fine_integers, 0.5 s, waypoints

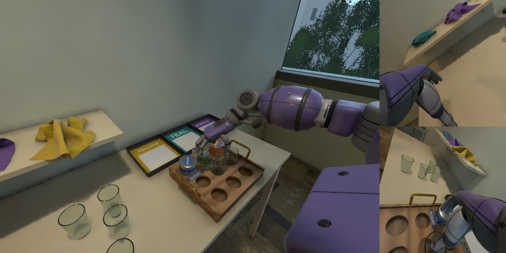R 444 -426 951, 0 -1 -100, 65 76 0, 72, tips 15 3 124, 24 90 125, 6 91 125, -10 40 66. L 384 455 1003, 0 0 -100, -100 1 0, 96, tips 15 12 123, 21 -106 124, 4 -106 125, -13 -107 122. Base. Head -41 29. Camera 160 -60 1321, 65 -58 -49, -66 -75 0
44381,-42638,95103,10921,29404,-72,7228,1515,312,12433,2408,9026,12548,615,9054,12541,-997,4026,6587,38402,45452,100269,-22144,22276,-49,9600,1504,1200,12308,2110,-10565,12424,397,-10619,12530,-1254,-10691,12154,0,0,0,-7217,5146

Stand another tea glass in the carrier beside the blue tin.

44411,-32008,95103,10490,29605,-5,7532,1517,230,12433,2409,9260,12549,613,9167,12541,-995,4026,6597,38497,45449,100267,-22144,22278,-54,9600,1503,1199,12308,2110,-10565,12424,397,-10619,12530,-1254,-10691,12154,-4,29,3,-7281,5168
